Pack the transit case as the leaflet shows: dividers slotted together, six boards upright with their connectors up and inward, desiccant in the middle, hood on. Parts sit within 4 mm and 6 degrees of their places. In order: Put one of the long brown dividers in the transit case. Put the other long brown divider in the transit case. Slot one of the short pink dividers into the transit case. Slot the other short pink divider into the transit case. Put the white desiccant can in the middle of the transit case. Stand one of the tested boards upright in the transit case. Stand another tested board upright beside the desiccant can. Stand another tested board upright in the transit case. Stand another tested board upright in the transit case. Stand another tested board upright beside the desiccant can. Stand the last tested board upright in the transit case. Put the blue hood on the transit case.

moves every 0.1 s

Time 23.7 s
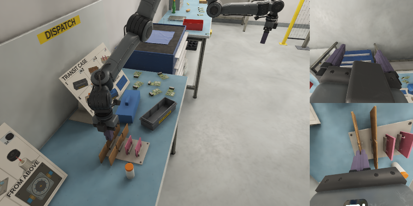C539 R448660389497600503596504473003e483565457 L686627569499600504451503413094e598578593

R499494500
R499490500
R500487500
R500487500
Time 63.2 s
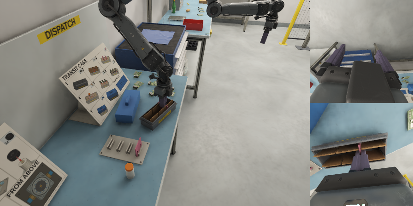C539 R507661443497600497562504579011e453549473 L686627569499600504451503413094e598578593

hold
hold
hold
R500491500
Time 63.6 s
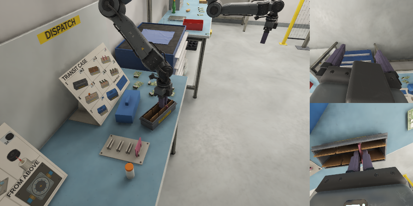C539 R507661443497600497562504579014e453549474 L686627569499600504451503413094e598578593

R499483500500500500510
R497478495
R496478490501501500500
R493486482501508500500
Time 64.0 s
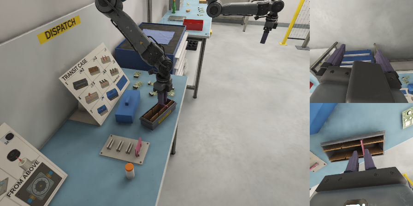C539 R506652441497600497562504578024e450545473 L686627569499600504451503413094e598578593

R489496475500514500500
R487500472500516500500
R487500470500517500500
R487500470500517500500
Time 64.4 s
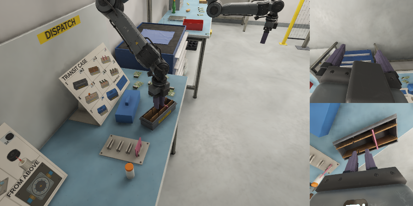C539 R500650429496600498579504562024e452546471 L686627569499600504451503413094e598578593

R487499470500517500500
R487499470500517501500
R487501471500517501500
R488502472500517500500
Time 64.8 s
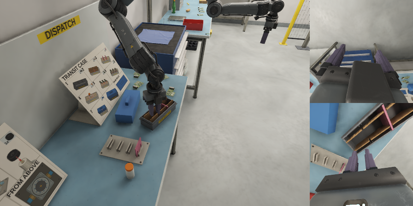C539 R495650417496600500592504539024e455549467 L686627569499600504451503413094e598578593

R488502471500517500500
R488500470500516500500
R489499470500516500500
R489499471500517500500
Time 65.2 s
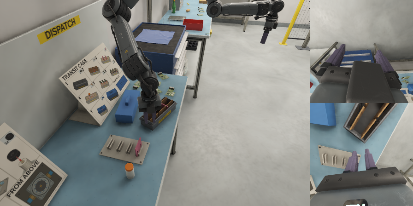C539 R490651404496600501599504514024e460551461 L686627569499600504451503413094e598578593

R488499471499517500500
R487499471499517500500
R486501472500517500500
R487501471500517501500
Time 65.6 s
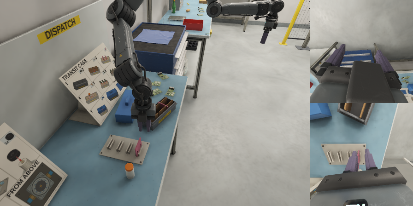C539 R485651392497600502599503488024e466552454 L686627569499600504451503413094e598578593

R488501472500515501500
R489508475500509500500
R490515479
R494515488
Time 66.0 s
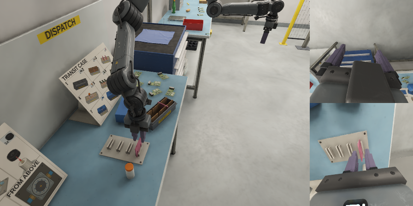C539 R481654381497600503596504473024e474552443 L686627569499600504451503413094e598578593

R497512496
R499512501
R500511500
R501508500
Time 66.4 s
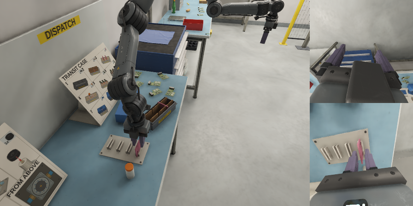C539 R480659380497600503596504473024e478553441 L686627569499600504451503413094e598578593

R501505500
R500503500
hold
hold
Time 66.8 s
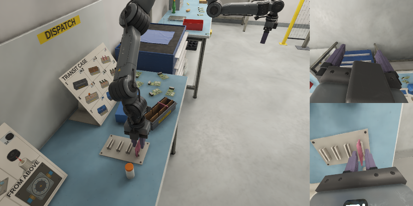C539 R480661380497600502596504473024e480553440 L686627569499600504451503413094e598578593

hold
R499500500
R499500501500500500476
hold
hold
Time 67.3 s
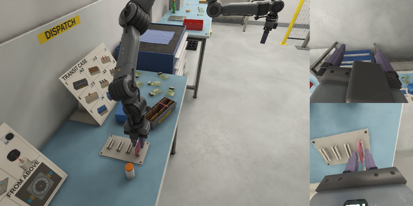C539 R480661380497600502596504473024e479553440 L686627569499600504451503413094e598578593

hold
hold
hold
hold
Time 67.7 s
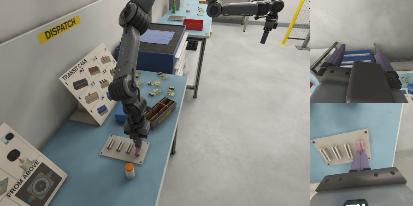C539 R480661380497600502596504473003e479553440 L686627569499600504451503413094e598578593

hold
R499497500
R499493500
R500486500
R501478500
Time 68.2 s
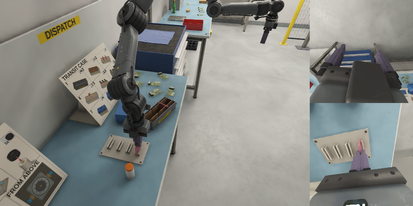C539 R480657380497600502596504473003e476552442 L686627569499600504451503413094e598578593

R500465500
R500457502500499500500
R503471511500493500500
R508492521501487500500
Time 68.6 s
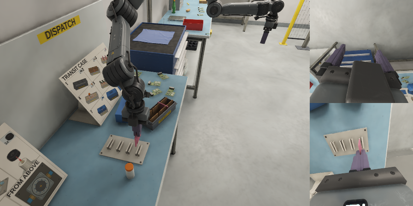C539 R480643382496600501597504478003e467548447 L686627568499600504451503413094e598578593

R511502527501484500500
R510501526500483499500
R509500526500483499500
R509500527500483500500
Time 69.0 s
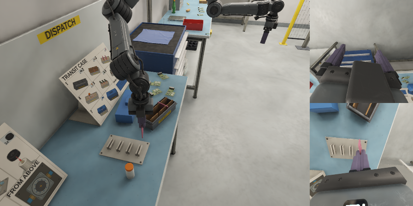C539 R484643393496600501600504503003e461548455 L686627569499600504451503413094e598578593

R509500527501483500500
R509501525501483500500
R509500524500483500500
R509500525500483500500
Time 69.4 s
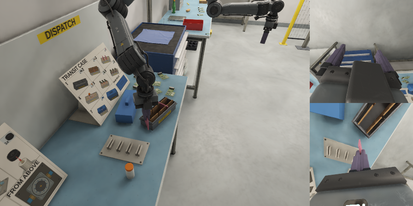C539 R488643404495600500596504529003e456547462 L686627569499600504451503413094e598578593

R508500527500483499500
R508499527500483499500
R508499526500483500500
R509500524500484500500
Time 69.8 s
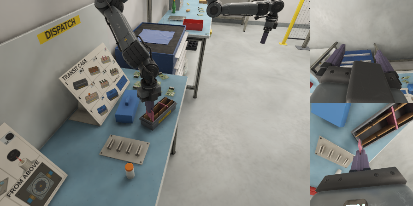C539 R491642415496600499585504553003e451544468 L686627569499600504451503413094e598578593

R510501525501483500500
R510500525501483500500
R510499526500483500500
R509500525500485500500
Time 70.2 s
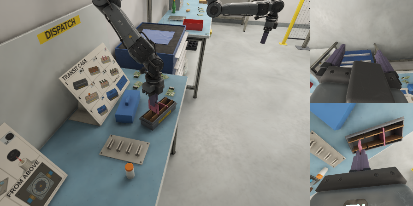C539 R495642426496600498568504573003e448542471 L686627569499600504451503413094e598578593

R504503516500491500500
R501505505
R500505500
R501505499
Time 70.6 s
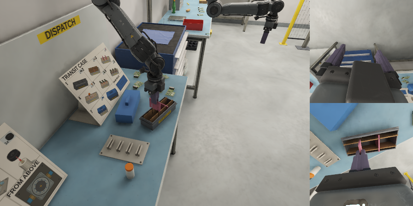C539 R496644430497600498562504578003e448541472 L686627569499600504451503413094e598578593

R501505500
R500505500
R500503500
hold
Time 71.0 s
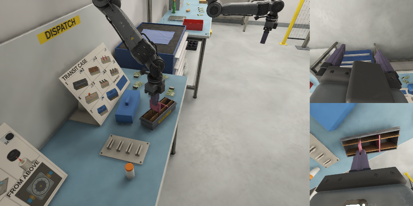C539 R496646430497600498562504578003e449542472 L686627569499600504451503413094e598578593

hold
R500500500
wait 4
R500502500
R500503500
R500504500
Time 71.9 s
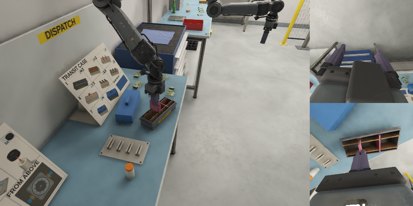C539 R496647430497600498562504578003e449543472 L686627569499600504451503413094e598578593

R499504500
R499504500
R500504500
hold
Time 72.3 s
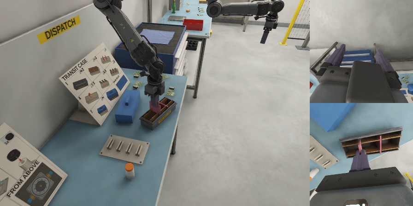C539 R496649430497600498562504578003e449543472 L686627569499600504451503413094e598578593

hold
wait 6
R500501500
R500503500
R500504500
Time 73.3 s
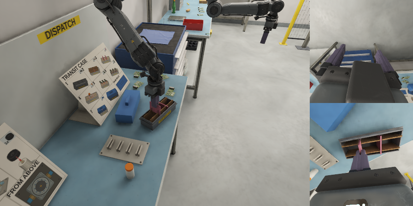C539 R496650430497600498562504578003e450544472 L686627569499600504451503413094e598578593

R500504500
R500503500
R500503500
R500503500
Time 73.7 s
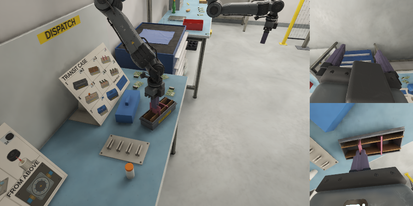C539 R496651430497600498562504578003e450544472 L686627569499600504451503413094e598578593

R500503500
R500502500
hold
hold
R500503500
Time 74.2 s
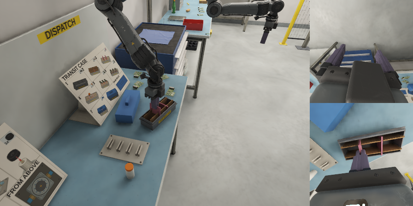C539 R496652430497600498562504578003e450545472 L686627569499600504451503413094e598578593

R500505500
R500506501
R500506500
R500506500
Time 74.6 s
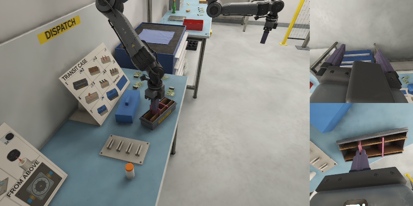C539 R496655430497600498562504578003e451546472 L686627569499600504451503413094e598578593

R500505500
R500503500
hold
hold
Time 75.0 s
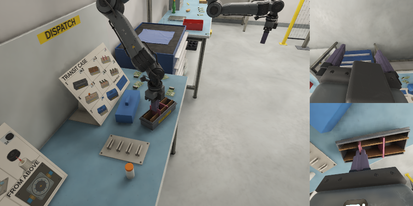C539 R496656430497600498562504578003e452547472 L686627569499600504451503413094e598578593

R500504500
R500508500
R500510500
R499509499
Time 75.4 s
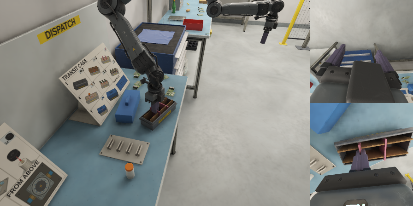C539 R496659430497600498562504578003e453548472 L686627569499600504451503413094e598578593

R500507500
R500505500
R500504500
R500504500
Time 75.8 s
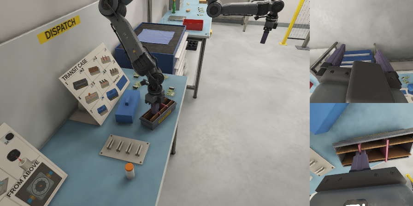C539 R496661430497600498562504578003e454549472 L686627569499600504451503413094e598578593

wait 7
R500502500
R501501500500500500515
R501501500500500500511
hold
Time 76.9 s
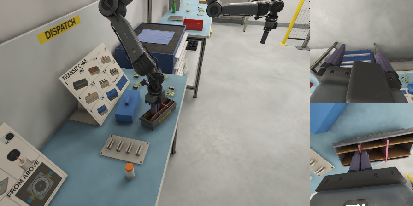C539 R496661430497600498562504578016e454549472 L686627569499600504451503413094e598578593

hold
hold
hold
hold
hold
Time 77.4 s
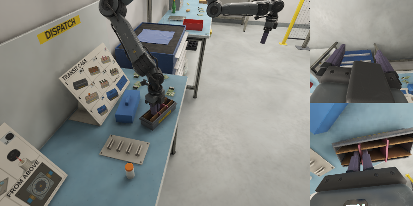C539 R496661430497600498562504578014e454549472 L686627569499600504451503413094e598578593

R500490500
R499479499500500500536
R497471492
R496469483
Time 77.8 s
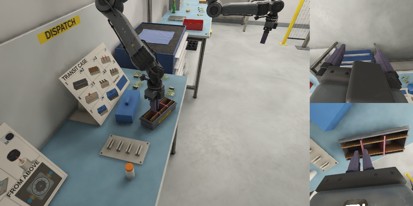C539 R496651427497600498562504578018e451546472 L686627569499600504451503413094e598578593

R492476471
R488486463
R487488458
R488487457
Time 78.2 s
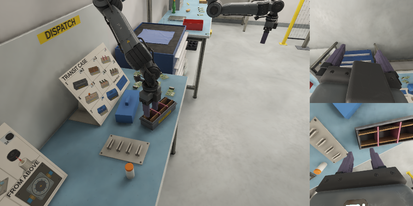C539 R491644411497600498562504578050e452542463 L686627569499600504451503413094e598578593

R487487456
R487487456
R488486457
R488486458
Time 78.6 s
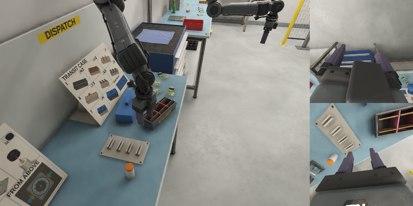C539 R485638392497600498562503578050e456539450 L686627569499600504451503413094e598578593

R486487457
R485487457
R486487458
R486488459
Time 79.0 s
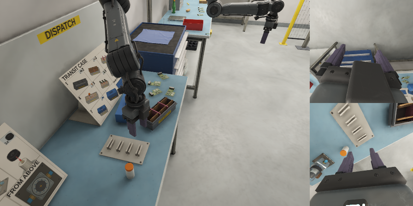C539 R479633373497600498562503578050e463534437 L686627569499600504451503413094e598578593

R486488459
R487487460
R491490471
R495494484
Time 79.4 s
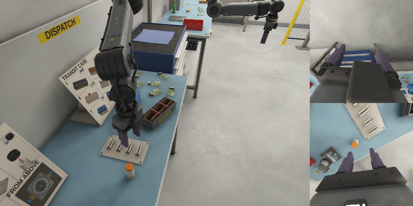C539 R475628358497600498562503578050e476530425 L686627569499600504451503413094e598578593

R496498492
R496498491
R497498490
R498498490
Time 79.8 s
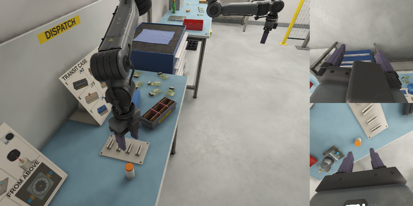C539 R473627354497600498562504578050e483529420 L686627569499600504451503413094e598578593

R496495487498500500500
R492489477495500502500
R500500500500500500500e500500500
hold
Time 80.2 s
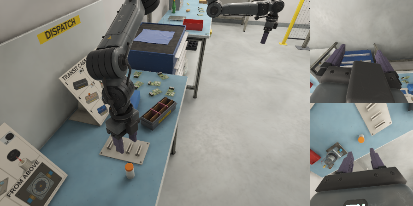C539 R473626352497600497562504578050e489527417 L686627568499600504451503413094e598578593

hold
hold
hold
hold
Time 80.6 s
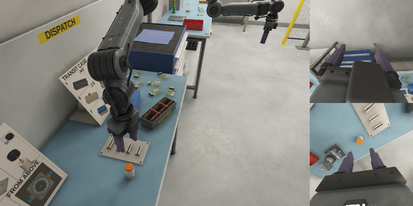C539 R473626352497600497562504578050e488528417 L686627569499600504451503413094e598578593

R500502500e500502500 L500502500
R500508500e500508500 L500508500e500508500
R500515500e500515500 L500515500e500515500
R500522500e504520499 L500521500e500520500
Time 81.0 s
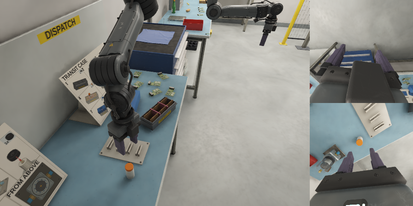C539 R473631352497600497562504578050e488532418 L686632569499600504451503413094e598581593

R500526500e509522497 L500526500e499521500
R500525500e507522498 L500525500e499521500
R499521500e501521500 L500521500e500521500
R499520500e499520500 L500520500e500521500
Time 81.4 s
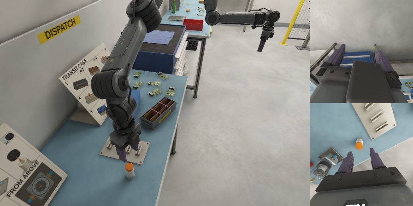C539 R472641352497600497562504578050e490542417 L686643569499600504451503413094e598591593

R500521499e500520500 L500520500e500521500
R501520499e499520500 L500520500e500520500
R500520501e500519500 L500520500e500520500
R499519500e499519500 L500519500e500520500
